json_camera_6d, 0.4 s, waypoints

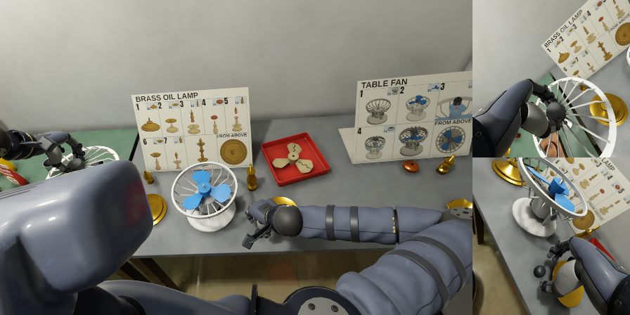R 71 211 817, 8 64 76, -51 -63 59, 46, tips 15 16 124, 24 77 125, 6 77 125, -10 40 66, -22 39 59. L -446 16 736, 9 64 76, -8 76 -64, 32, tips 16 -21 124, 25 -68 125, 7 -67 125, -10 -43 56, -22 -42 51. Camera 820, -8 -64 -76
{"right": {"position": [0.071, 0.211, 0.817], "rotation": [-0.857, 0.436, -0.275, -0.509, -0.629, 0.588], "gripper": 0.046, "thumb": [0.015, 0.016, 0.124], "index": [0.024, 0.077, 0.125], "middle": [0.006, 0.077, 0.125], "ring": [-0.010, 0.040, 0.066], "little": [-0.022, 0.039, 0.059]}, "left": {"position": [-0.446, 0.016, 0.736], "rotation": [0.993, 0.004, -0.119, -0.080, 0.764, -0.640], "gripper": 0.032, "thumb": [0.016, -0.021, 0.124], "index": [0.025, -0.068, 0.125], "middle": [0.007, -0.067, 0.125], "ring": [-0.010, -0.043, 0.056], "little": [-0.022, -0.042, 0.051]}}

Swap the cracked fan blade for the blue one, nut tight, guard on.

{"right": {"position": [0.072, 0.227, 0.837], "rotation": [-0.857, 0.436, -0.275, -0.509, -0.629, 0.588], "gripper": 0.047, "thumb": [0.015, 0.016, 0.124], "index": [0.024, 0.078, 0.125], "middle": [0.006, 0.078, 0.125], "ring": [-0.010, 0.040, 0.067], "little": [-0.021, 0.039, 0.059]}, "left": {"position": [-0.446, 0.016, 0.736], "rotation": [0.993, 0.004, -0.119, -0.080, 0.764, -0.640], "gripper": 0.017, "thumb": [0.020, -0.057, 0.112], "index": [0.021, -0.048, 0.119], "middle": [0.006, -0.052, 0.119], "ring": [-0.010, -0.042, 0.056], "little": [-0.022, -0.042, 0.051]}}
